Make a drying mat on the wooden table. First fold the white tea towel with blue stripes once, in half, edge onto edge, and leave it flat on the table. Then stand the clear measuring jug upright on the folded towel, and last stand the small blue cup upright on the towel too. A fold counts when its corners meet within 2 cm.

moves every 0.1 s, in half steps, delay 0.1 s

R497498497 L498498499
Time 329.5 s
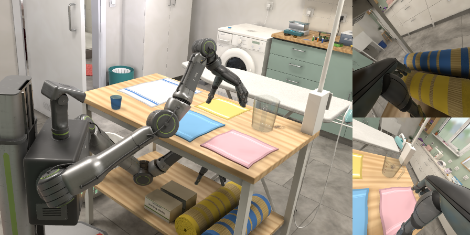C524 R562637614500600500600500507114t518487647i525624648m505625649r485625645l467623622e499646568 L565770664500600500400500493114t518513647i525376648m505376649r485375645l467377622e477771679

Lm500502500
R497498497 Li498500500m500523498r500512501l500503502
Li495500500m500552482r500549492l502526508
Li494500499m502563454r502570465l507563495
Lm503545450r503558437l509571461
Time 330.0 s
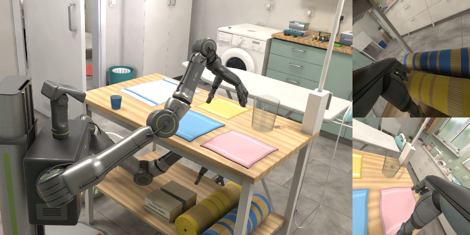C524 R562637614500600500600500507114t518487647i525624648m505625649r485625645l467623622e499646568 L565770664500600500400500493092t518513647i520377648m505430628r485427634l469410630e477771680

Li498499500m502518465r503526449l506544446
Ll501512459
Lm500501493l500500484
Li499503501m500500495r500499495l500499493
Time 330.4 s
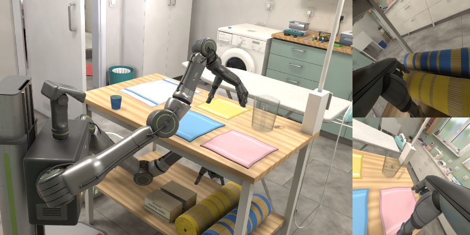C524 R562637614500600500600500507114t518487647i525624648m505625649r485625645l467623622e499646568 L565770664500600500400500493083t518513647i519376648m507448592r488453583l474455575e477771680

L514494493498498496500t500497501i499509502
L534492485496492489500t500493501i500512501r500500497
L563490470494486482500t500490501i500512501
L588488457491480474500t500489500i500510500
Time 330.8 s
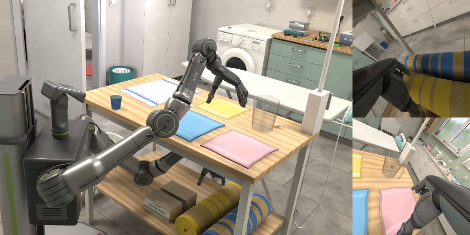C524 R562637614500600500600500507114t518487647i525624648m505625649r485625645l467623622e499646568 L570769662505600498401505489069t518506648i518389649m507448589r488452579l474454571e479770677

L602486446489478470500t500490500i500510500
L607484437489476464500t500490500i500510500
L604482426489478461500t500490500i500510500
L595482415490480460500t500489500i500510500
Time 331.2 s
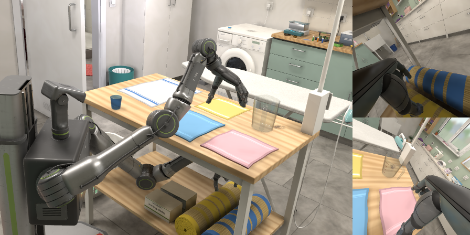C524 R563637614500600500600500507114t518487647i525624648m505625649r485625645l467623622e499646568 L590767652524597493406521474050t518493648i518402650m507448589r488452579l474454571e483769664

L576482399490484457500t500490500i500511500
L554484385487486457500t500490500i500505500
L510490387480490459500t500490500i500505500
L460496402475492465500t500501500
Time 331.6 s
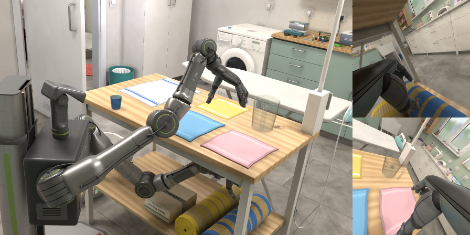C524 R563637614500600500600500507114t518487647i525624648m505625649r485625645l467623622e499646568 L601764633547588488416540464033t518480648i518411650m507448589r488452579l474454571e482771646

L413502435468496475500t500492499i501515498m500500498r500500498l501499498
L384504469465500486500t500499500i500502500m501500500r500499500l501500500
L369506495466504494500t500495500m500500501r500500501
L363506506469510499500m500500501r500500501l500500501
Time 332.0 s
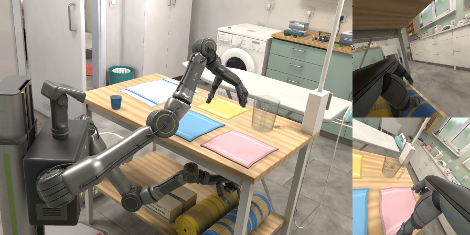C524 R562637614500600500600500507114t518487647i525624648m505625649r485625645l467623622e499646568 L585764625557578473421542455026t518476648i518416649m508448588r488452579l475454571e465785638

L363504506472516502500
L363500503473522501500
L364496496476526500500
L363494490477530499500
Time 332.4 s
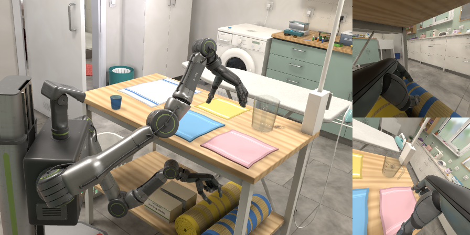C524 R562637614500600500600500507114t518487647i525624648m505625649r485625645l467623622e499646568 L564764625554572457418535456026t518475648i518414650m508448589r488452579l475453571e453793639

L364494483477532499500
L365494479479536497500
L368494473479538497500
L369496471479538497500
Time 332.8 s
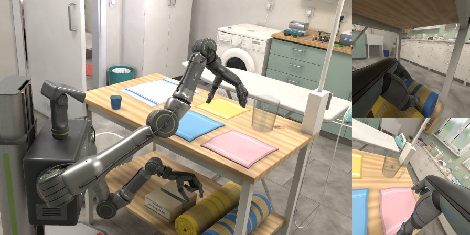C524 R562637614500600500600500507114t518487647i525624648m505625649r485625645l467623622e499646568 L537763620544564437410532469026t518475648i518414650m508448589r488452579l475453571e433801646

L369502471474538499500
L369506471472538499500
L368516476469536502500
L368524481465534507500
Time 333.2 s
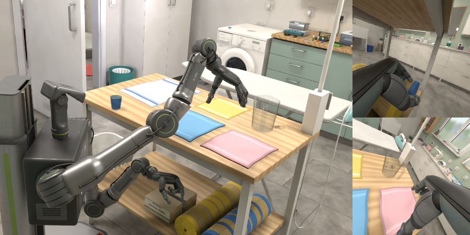C524 R562637614500600500600500507114t518487647i525624648m505625649r485625645l467623622e499646568 L514763615530552420406529484026t518475648i518414650m508448589r488452579l475453571e415806653

L369536492463528513500
L373546504462522517500
L375556513465514520500
L378562519469510524500
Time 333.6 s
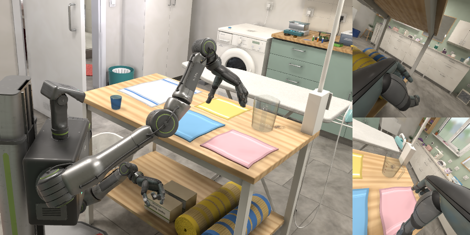C524 R562637614500600500600500507114t518487647i525624648m505625649r485625645l467623622e499646568 L494769614516537409402520491026t518475648i518414650m508448589r488452579l475453571e395806658

L378564522473504525500
L380564523478502526500
L378562522483500525500
L378558519488498526500
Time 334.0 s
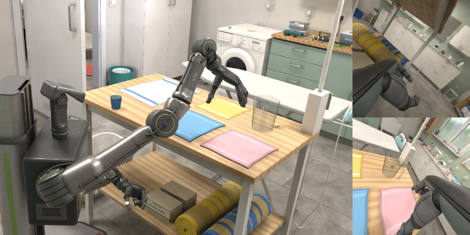C524 R562637614500600500600500507114t518487647i525624648m505625649r485625645l467623622e499646568 L470781618510523403400502491026t518475648i518414650m508448589r488452579l475453571e359798661

L375552513492498525500
L375544510495500524500
L387534508496500520500
L408524505497502516500
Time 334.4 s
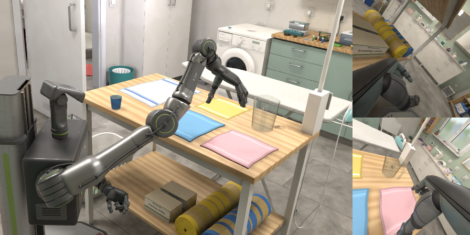C524 R562637614500600500600500507114t518487647i525624648m505625649r485625645l467623622e499646568 L449790620508520402401487489026t518475648i518414650m508448589r488452579l475453571e334785659

L441514501499502510500
L470506501500502506500
hold
L497500500
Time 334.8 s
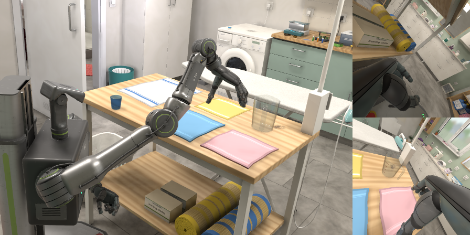C524 R562637614500600500600500507114t518487647i525624648m505625649r485625645l467623622e499646568 L441792620507520402402482490026t518475648i518414650m508448589r488452579l475453571e327780659

hold
hold
R497496497 L498496499
R497490497e500492500 L498490499e502494501
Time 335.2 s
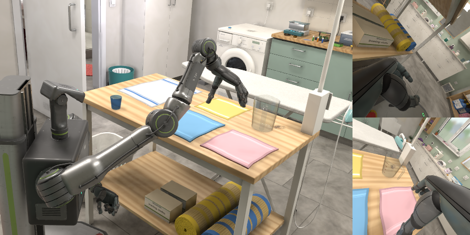C524 R562637614500600500600500507114t518487647i525624648m505625649r485625645l467623622e499646568 L441792621506520402402482490026t518475648i518414650m508448589r488452579l475453571e327780659

R497480497e500484500 L498482499e503484500
R497470497e500474500 L500472500e503474500
R497462497e502466501 L501464498e501466498
R500456497e500458500 L501456498e503458500
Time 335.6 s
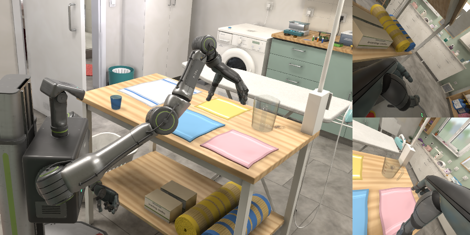C524 R562633614500600500600500507114t518487647i525624648m505625649r485625645l467623622e499641568 L441787621506520402402482490026t518475648i518414650m508448589r488452579l475453571e328776659

R500446497e497448500 L498446499e502452501
R498438499e492436501 L498438499e499448504
R497436497e492434501 L498436499e500448506
R497438497e493438502 L498440499e502448504
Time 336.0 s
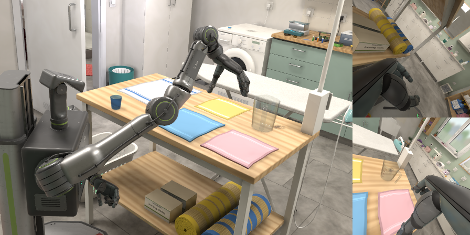C524 R562623614500600500600500507114t518487647i525624648m505625649r485625645l467623622e498631568 L441777620506520402402482490026t518475648i518414650m508448589r488452579l475453571e327767659

R498444496e498446499 L498446499e502448501
R497446497e500450500 L500448500e502448501
R497446497e502450501 L498448499e502448501
R497446497e500448500 L498446499e502448501
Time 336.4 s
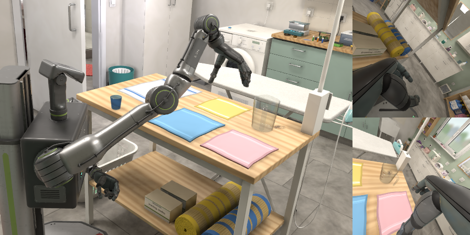C524 R562613614500600500600500507114t518487647i525624648m505625649r485625645l467623622e498621568 L441768621506520402402482490026t518475648i518414650m508448589r488452579l475453571e327757660

R498446499e499446502 L498444499e502450501
R497448497e500450500 L498448499e502450501
R497448497e500452500 L498450499e503452500
R497446497e500448500 L498448499e502452501
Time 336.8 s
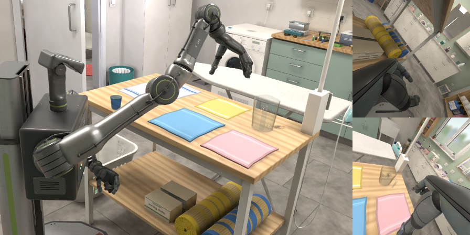C524 R562605614500600500600500507114t518487647i525624648m505625649r485625645l467623622e498614568 L441760621506520402402482490026t518475648i518414650m508448589r488452579l475453571e327751660

R498448496e500448500 L498448499e502450501
R497448497e500450500 L498450499e502450501
R497450497e503454500 L498452499e503452500
R498448499e500450500 L501448498e502452501
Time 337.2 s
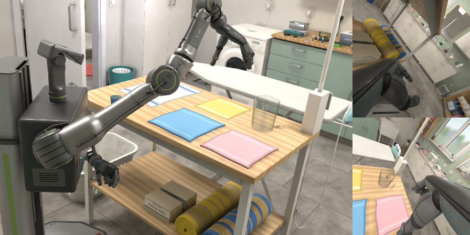C524 R562595614500600500600500507114t518487647i525624648m505625649r485625645l467623622e498603568 L441750621506520402402482490026t518475648i518414650m508448589r488452579l475453571e327739659

R498448499e500450500 L498448499e503450500
R497446497e500448500 L498446499e502450501
R497448497e502452501 L498448499e500450500
R498448496e500450500 L498448499e502450501
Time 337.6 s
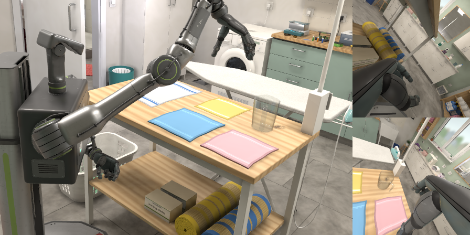C524 R562586614500600500600500507114t518487647i525624648m505625649r485625645l467623622e498594568 L441741621506520402402482490026t518475648i518414650m508448589r488452579l475453571e327730659

R498448496e500448500 L498448499e502450501
R497446497e500448500 L498448499e502450501
R497444497e499446502 L498444499e502450501
R497446497e500448500 L498446499e502450501
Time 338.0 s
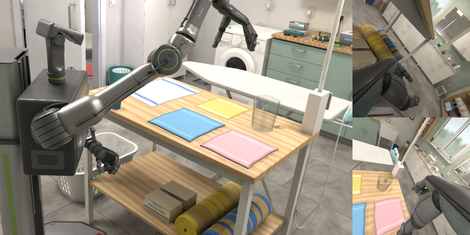C524 R562577614500600500600500507114t518487647i525624648m505625649r485625645l467623622e498585568 L441731621506520402402482490026t518475648i518414650m508448589r488452579l475453571e327721659

R497448497e500450500 L498448499e502450501
R497448497e502452501 L498450499e503450500
R497446497e500448500 L500448497e503450500
R497446497e500448500 L500446497e503450500
